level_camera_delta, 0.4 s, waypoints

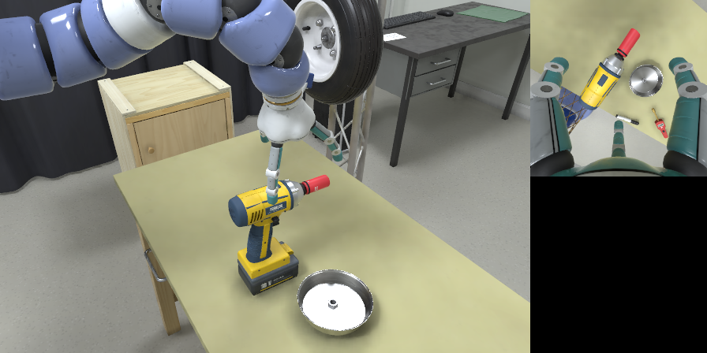R 37 402 619, 11 95 29, 56 18 -81, 142, tips 0 -82 146, 71 41 146, -71 41 147. Camera 716, -1 57 82, 100 2 0

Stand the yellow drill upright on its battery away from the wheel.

R522480505500500500500t500499500i500500500m500500500
